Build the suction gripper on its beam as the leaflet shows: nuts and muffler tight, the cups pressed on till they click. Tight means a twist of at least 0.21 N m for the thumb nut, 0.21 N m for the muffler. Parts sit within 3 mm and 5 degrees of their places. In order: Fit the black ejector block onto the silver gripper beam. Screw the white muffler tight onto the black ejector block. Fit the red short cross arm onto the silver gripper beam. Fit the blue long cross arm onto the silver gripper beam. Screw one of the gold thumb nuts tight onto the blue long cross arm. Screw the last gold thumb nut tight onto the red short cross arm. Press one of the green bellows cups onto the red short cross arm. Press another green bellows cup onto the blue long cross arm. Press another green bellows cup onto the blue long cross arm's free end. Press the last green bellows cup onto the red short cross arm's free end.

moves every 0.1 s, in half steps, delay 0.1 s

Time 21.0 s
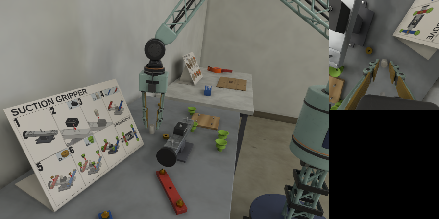C522 R493614480501600500400501507039e569439481

R500510500
hold
hold
R500500500500500500477
hold
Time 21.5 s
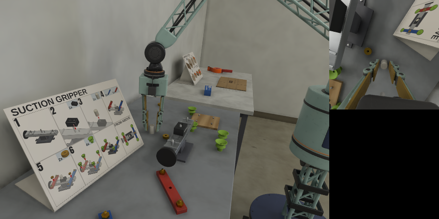C522 R493616480500600500400500507039e568441481

R500502500
hold
hold
hold
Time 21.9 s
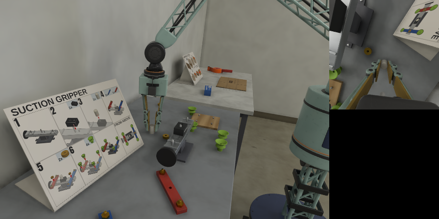C522 R493616480500600500400500507026e568441481

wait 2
R500482500
R502458496500498500500
R512434487500486500500
R519428476500472500500
